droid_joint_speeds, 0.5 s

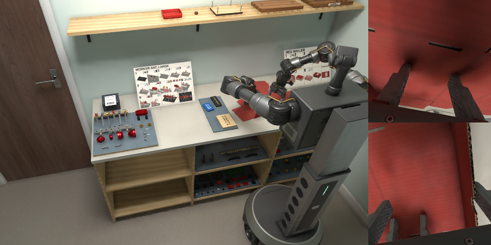R joints 104 5 -121 93 -58 7 76, 539 -68 873, 9 2 -100, -98 -18 -9, 110. L joints 83 20 -109 81 -33 7 74, 591 20 818, 11 -58 -81, 98 18 0, 55. Torso joints 705. Base. Camera -801 983 2037, 72 -20 -66, -27 -96 0

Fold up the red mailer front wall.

[-0.02, -0.03, -0.01, -0.12, 0.00, 0.05, -0.07, 0.00, 0.00, 0.00, 0.00, 0.00, 0.00, 0.00, 0.00, 0.50, 0.000, 0.000, 0.000, 0.000]
